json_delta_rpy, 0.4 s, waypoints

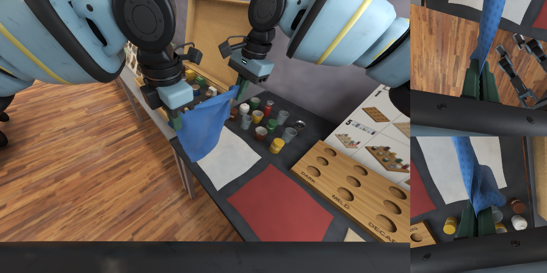R 578 -105 1074, 4 13 -99, 83 55 10, 3. L 435 73 1082, 5 0 -100, -78 -63 -4, 2. Base. Head 0 49. Camera 188 0 1318, 66 0 -75, 0 -100 0

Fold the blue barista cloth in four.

{"right": {"position": {"x": 39.7, "y": 38.4, "z": -6.0}, "rotation": {"roll": 2.2, "pitch": -4.7, "yaw": 2.0}, "grip": 0.00}, "left": {"position": {"x": 40.8, "y": 33.6, "z": -1.5}, "rotation": {"roll": 1.4, "pitch": -0.8, "yaw": 0.0}, "grip": 0.00}, "base": {"forward": 0.0, "left": 0.2, "turn_left": 0.0}}
